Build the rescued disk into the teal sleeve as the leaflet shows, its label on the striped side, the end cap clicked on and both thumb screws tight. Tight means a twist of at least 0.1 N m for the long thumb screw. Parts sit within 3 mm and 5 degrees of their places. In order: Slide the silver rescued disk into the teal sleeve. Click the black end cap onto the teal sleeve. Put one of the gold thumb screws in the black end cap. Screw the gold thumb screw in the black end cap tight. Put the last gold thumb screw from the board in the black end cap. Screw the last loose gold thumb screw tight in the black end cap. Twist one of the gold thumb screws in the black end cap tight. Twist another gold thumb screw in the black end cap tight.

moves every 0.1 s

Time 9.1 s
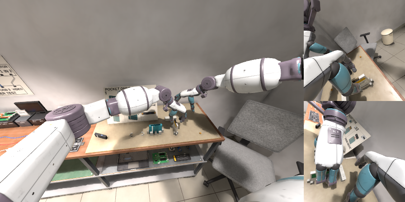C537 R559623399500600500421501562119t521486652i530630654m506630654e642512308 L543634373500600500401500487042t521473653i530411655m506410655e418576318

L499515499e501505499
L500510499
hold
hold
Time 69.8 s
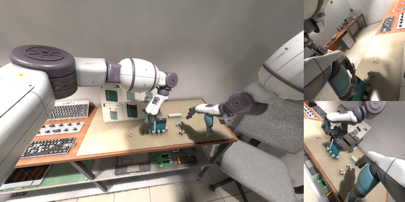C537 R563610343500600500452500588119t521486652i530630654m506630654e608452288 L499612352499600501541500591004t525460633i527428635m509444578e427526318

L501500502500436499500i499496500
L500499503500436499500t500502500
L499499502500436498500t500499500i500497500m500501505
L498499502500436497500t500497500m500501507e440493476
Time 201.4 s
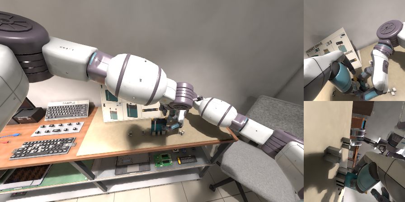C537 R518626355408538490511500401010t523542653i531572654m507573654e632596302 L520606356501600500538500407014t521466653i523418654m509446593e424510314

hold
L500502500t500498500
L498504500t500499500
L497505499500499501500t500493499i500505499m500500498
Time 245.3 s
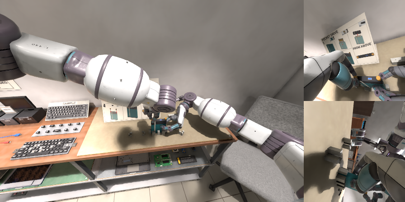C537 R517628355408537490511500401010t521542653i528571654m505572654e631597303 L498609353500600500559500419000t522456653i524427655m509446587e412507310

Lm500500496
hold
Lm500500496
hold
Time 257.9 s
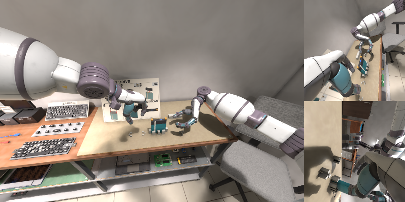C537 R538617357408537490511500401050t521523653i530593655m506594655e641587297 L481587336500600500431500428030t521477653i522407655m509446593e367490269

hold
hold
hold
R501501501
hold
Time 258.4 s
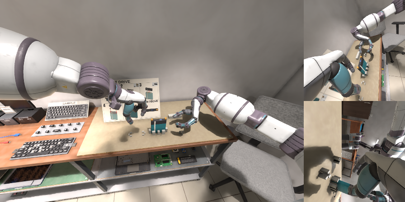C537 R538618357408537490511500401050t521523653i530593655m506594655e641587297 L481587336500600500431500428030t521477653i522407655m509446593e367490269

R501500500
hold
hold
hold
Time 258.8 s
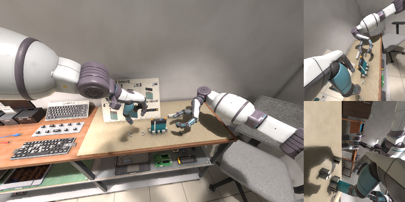C537 R538618358408537490511500401050t521523653i530593655m506594655e641587297 L481587336500600500431500428030t521477653i522407655m509446593e367490270

hold
hold
hold
hold
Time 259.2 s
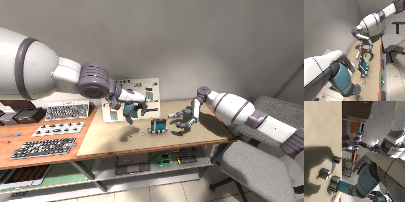C537 R539618358408537490511500401050t521523653i530593655m506594655e641587297 L481587336500600500431500428030t521477653i522407655m509446593e367490269

done
